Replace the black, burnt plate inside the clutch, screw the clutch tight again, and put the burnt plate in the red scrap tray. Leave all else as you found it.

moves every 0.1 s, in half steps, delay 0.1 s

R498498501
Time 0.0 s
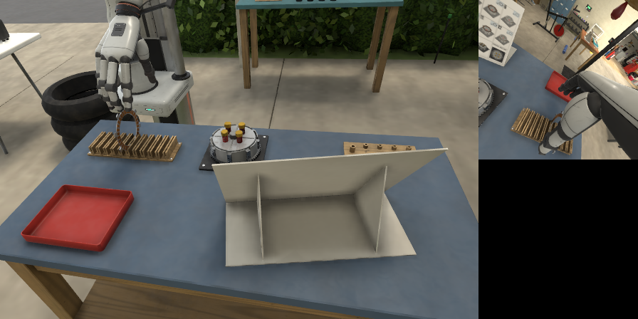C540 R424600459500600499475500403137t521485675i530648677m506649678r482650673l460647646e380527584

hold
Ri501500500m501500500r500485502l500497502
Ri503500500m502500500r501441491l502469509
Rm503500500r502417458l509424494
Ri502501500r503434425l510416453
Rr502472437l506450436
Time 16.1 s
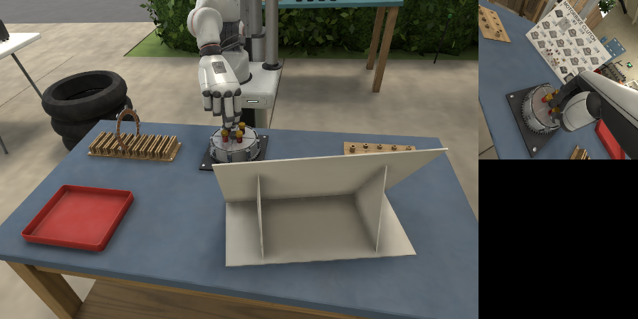C540 R484630459492599490538494408009t521551676i534580678m508582678r485561579l469559572e487516581

R498498499501472498500
R498498499501472498500
R498498499501454498500
R498498499501434498500
R497496497502422499500
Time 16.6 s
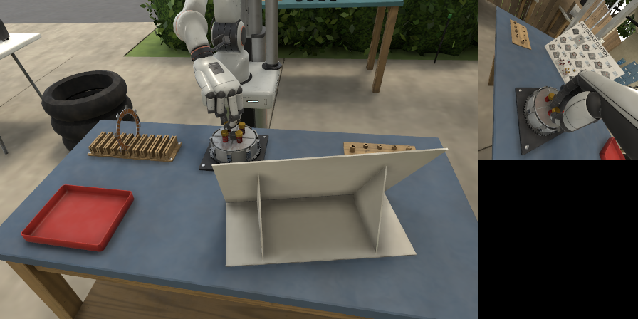C540 R483630459496599488565493424009t521551676i534580677m508582677r485561579l469559572e485515573

R497496497502410499500
R497496497503404497500
R499496496505398497500t501525491i497490496m500488495
R499496496504402499500
R501496496504438499500
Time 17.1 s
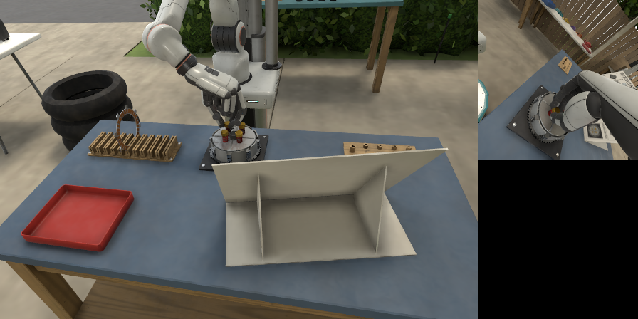C540 R483630458506599488600494498009t521551676i534580677m508582677r485561579l469559572e476520547

R502496499504478499500
hold
hold
R502496501t500519493i498492497m500491496
R501496502t500507498i499497499m500497499
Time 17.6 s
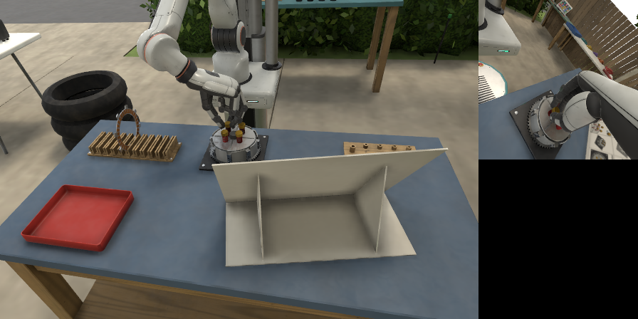C540 R483630458509599492596493526009t522551676i534580678m509581678r485561579l469559572e474523538

Rt500499500i500501500m500501500
Rt500499500i500502500
R499498502t500499500i500502500m500502500
Rt500499500i500502500m500502500
Rt500498500i500503500m500503500
Rm500503500
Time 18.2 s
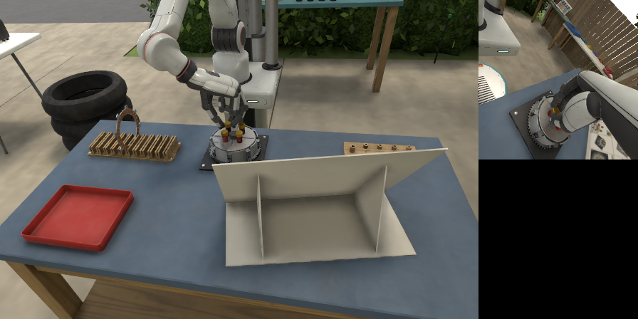C540 R483630458509599492596493526015t522547677i534583678m509584678r485561579l469559572e474523538

Ri500501500m500502500
R499498502499508502500t500500499
R501490504499544502500
R502482507500584500500
R504482507500604500500i500501500r500499501l500499501
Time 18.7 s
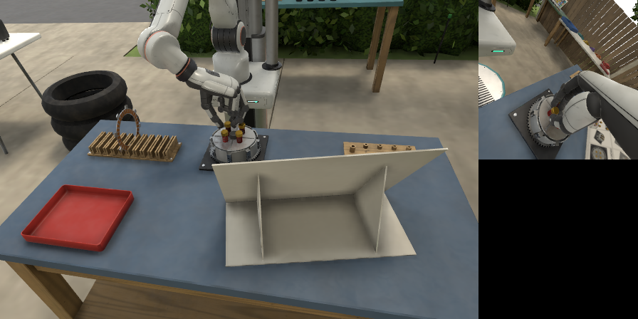C540 R483630458507599492599494513018t522546676i534585678m509586677r485561579l469559572e475521542

R505486506498606501500t500500501r500498506l501498505
R503492505498596501500i500502500r500498505l501498504
R503496505496582501500r500498508l501498507
R503498505495570503500r500500505l500499505
R501498504497554503500r500501505l500500504
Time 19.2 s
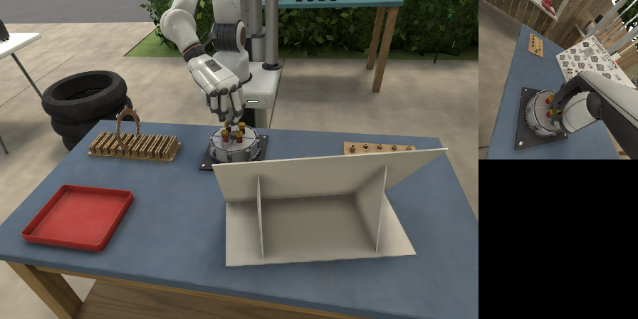C540 R483627458499600491572494430020t522546677i534587678m509587678r486558586l469557578e484515570

R501496502497538503500r500500503l501500502
R502498501498532501500i499500500r500500503l501500502
R502498501498530501500r500499502l501500502
R499500502499530502500r500499502l501500502
R499498502499530502500l501499501
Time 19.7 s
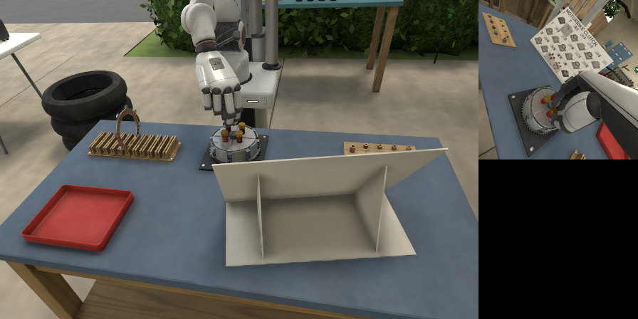C540 R484627459495599492539494408020t522546677i533587678m509587678r486559592l469556583e487516582

R502500501499528502500r500499501l500499501
R500498500499526502500
R500498500499524502500
R502500501499522502500
R500500500499520502500
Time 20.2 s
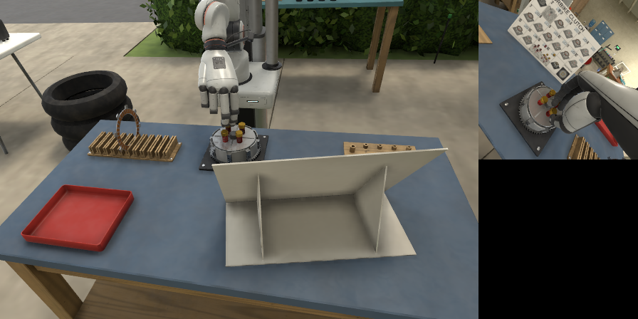C540 R484627459492599493514494401020t522546677i533587678m509587678r486557594l469555585e486516586

R500500500500522500500
R500498500500522500500
R500500500499522502500
R498498499499522502500
R500498500500524500500
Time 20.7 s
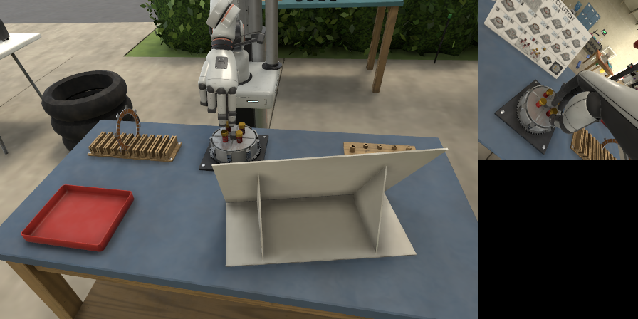C540 R484627459491599495494494400020t522546677i533587678m509587678r486557594l469555585e485516587

R500500500500532500500
R500500500499542502500
R499498498499544502500
R499498496499546502500
R499500498501554502500
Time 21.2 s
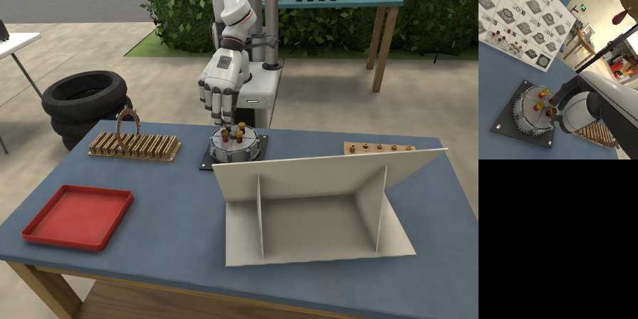C540 R484627459490599498463494407020t522546677i533587678m509587678r486557594l469555585e483516583

R501500498501570502500
R501500496501584502500
R501502496502594501500
R499502498502598501500
R497502497504604501500
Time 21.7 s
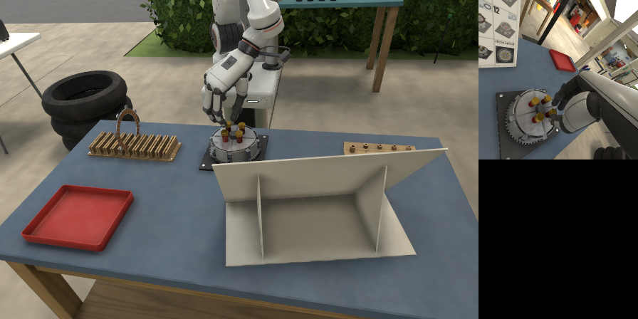C540 R485627458491600504412494453020t522546677i533587678m509587678r486557594l469555585e488516562

R499504498504606499500
R498504499504606499500
R496502501504608499500
R496502501502608499500
R495504503503606497500
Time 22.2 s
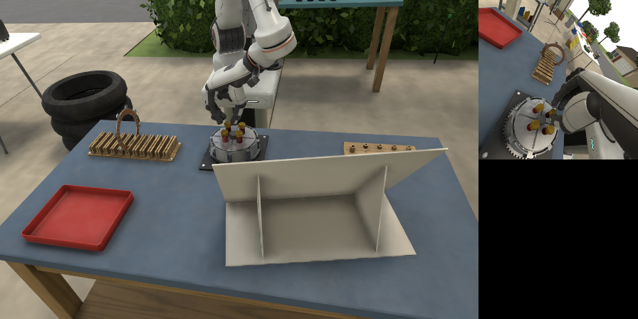C540 R484627457498600510412494547020t522546677i533587678m509587678r486557594l469555585e495525533

R495502503503606497500
R495502503501606496500
R494502505499608496500
R496504507499606496500
R496510507499606496500
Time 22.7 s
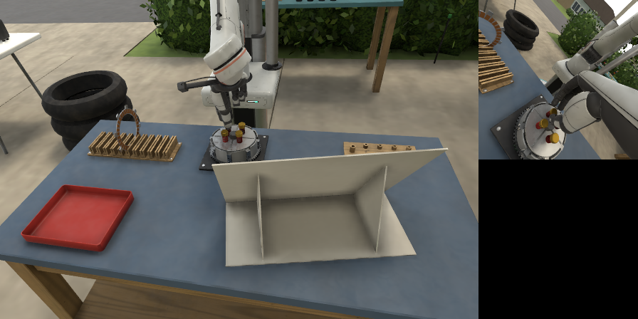C540 R484628457507600506492494600020t522546677i533587678m509587678r486557594l469555585e486533519

R498514506499600496500
R499508504497570495500
R499500502497530495500
hold
hold
